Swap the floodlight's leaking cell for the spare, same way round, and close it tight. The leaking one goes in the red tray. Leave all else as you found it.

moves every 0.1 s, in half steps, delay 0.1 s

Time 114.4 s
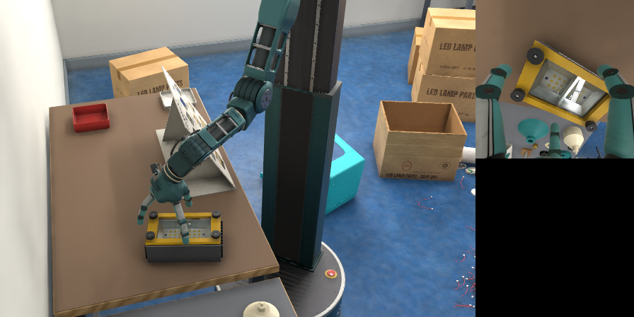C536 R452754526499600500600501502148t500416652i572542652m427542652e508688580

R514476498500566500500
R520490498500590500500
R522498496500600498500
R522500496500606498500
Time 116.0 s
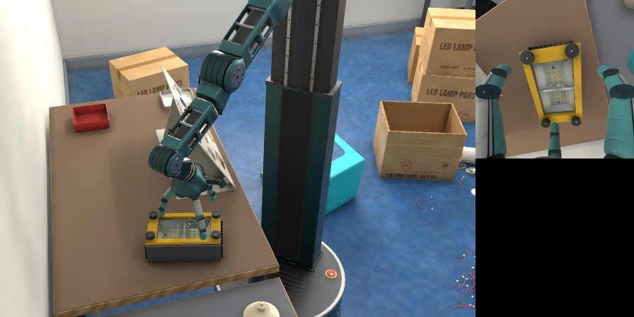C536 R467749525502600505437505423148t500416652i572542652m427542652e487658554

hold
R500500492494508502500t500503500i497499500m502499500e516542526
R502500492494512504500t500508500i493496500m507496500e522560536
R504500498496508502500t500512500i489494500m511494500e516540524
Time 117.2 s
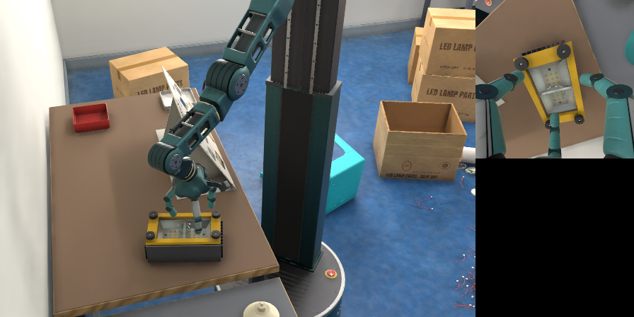C536 R467750524501600502430502429096t500438653i546526652m453527653e490666559

Rt500509500i490494500m510494500
Rt500509500i490494500m510494500
Rt500510500i490494500m511494500
Rt500512500i494497500m510494500
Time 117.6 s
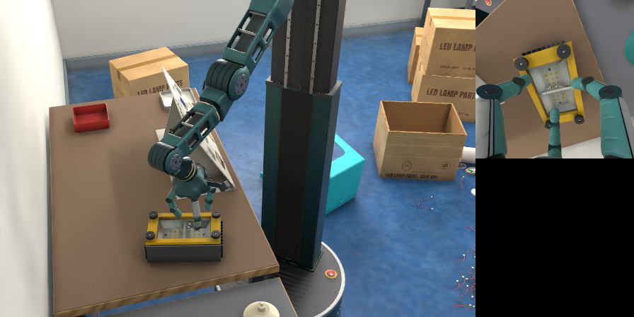C536 R467750524501600502430502429069t500450653i533519653m465520653e490666559

Rt500512500i496497500m505497500
Rt500513500i496498500m504498500
Rt500503499i496498499m505497499
Rt500513495i481489492m519489492
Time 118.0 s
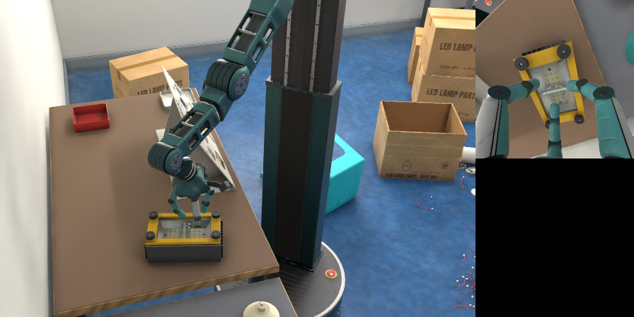C536 R467749524501600502430502429047t500465653i526515653m474515653e490666559

R500502498498512502500t500505500i499500500m499500500
R502508494492532504500t500509498i491495497m508495496
R506512496492554504500t500498502i509505503m491505503
R514508502496570502500
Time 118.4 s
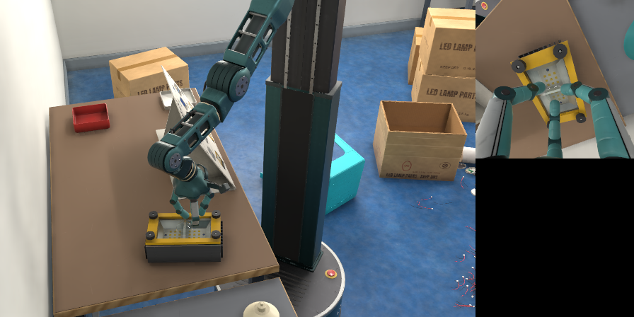C536 R467750523500600500423500436028t500474651i518510650m482510650e491669562

R522502510500580498500i508504503
R526500514502584496500
R522500512502564496500
R510502506500532498500
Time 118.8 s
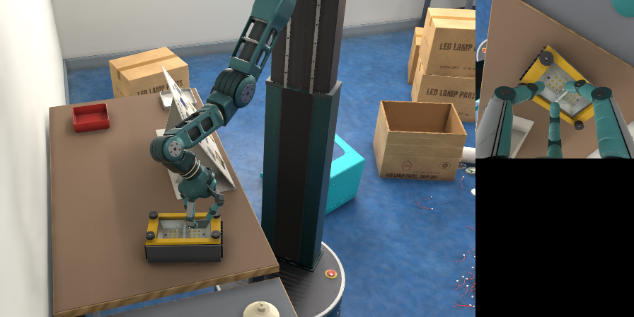C536 R471751525499600499401499486039t500472652i524514652m476514652e496679572

R502502502
R500500500500502500500
hold
hold
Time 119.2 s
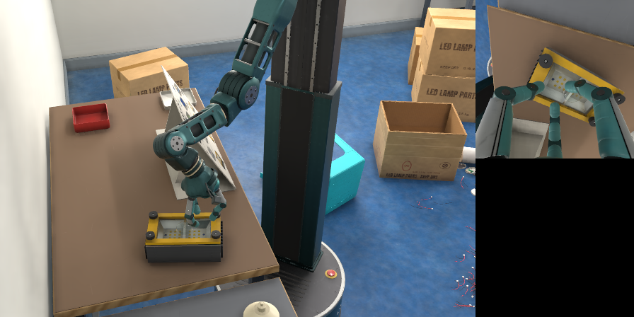C536 R473751525500600499400500501040t500472652i525514653m476514652e498682575

R500500500
B496500501
B484500505
B470500506
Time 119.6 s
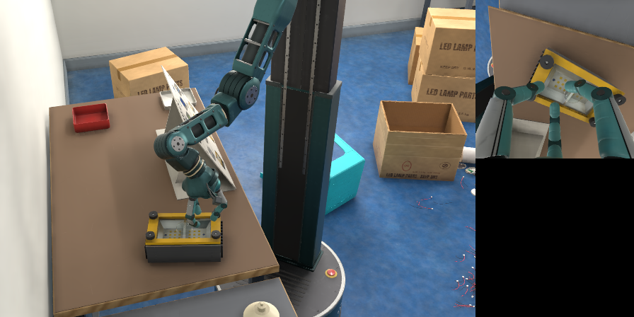C536 R474752525500600500400500500040t500472652i525514653m476514652e498682575

B463500500
B468501495
B482501492
hold
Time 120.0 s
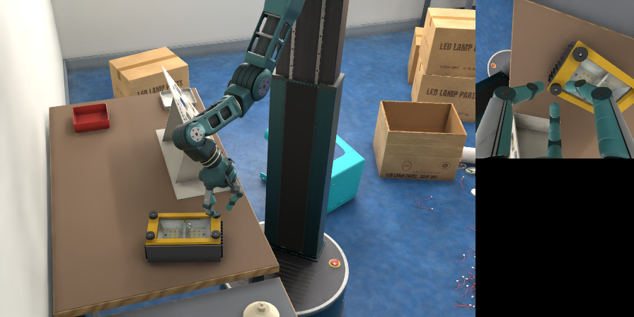C536 R484750537500600499400500497040t500472652i525514653m476514652e506682585

hold
hold
hold
hold
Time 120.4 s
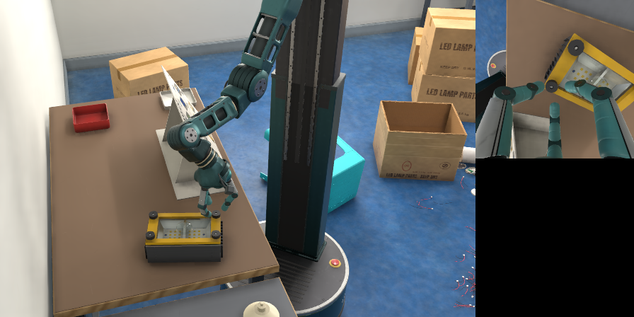C536 R481752536500600500400500498040t500472652i525514653m476514652e505682588

hold
hold
hold
hold
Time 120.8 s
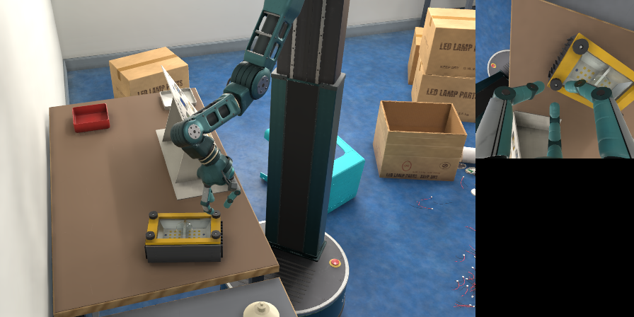C536 R482751538500600499400500498040t500472652i525514653m476514652e505682587

hold
R502514500 B500500500
R502528500
R502534498
